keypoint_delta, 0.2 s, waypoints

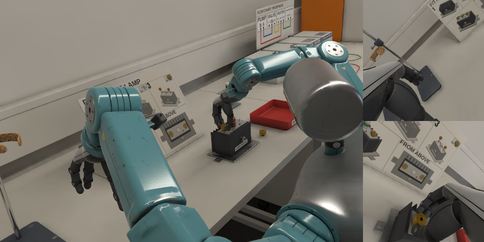R 94 491 1101, 0 100 -1, -50 0 87, 22, tips 15 29 124, 24 65 125, 6 66 125. L -187 371 569, 0 100 0, 75 0 -66, 96, tips 15 12 123, 21 -106 124, 4 -106 125. Base. Camera 603, -4 39 92, 99 10 0

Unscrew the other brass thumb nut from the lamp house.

R499500499482500519522500486t502521493i499490497m500490496 L500501500 B500500500
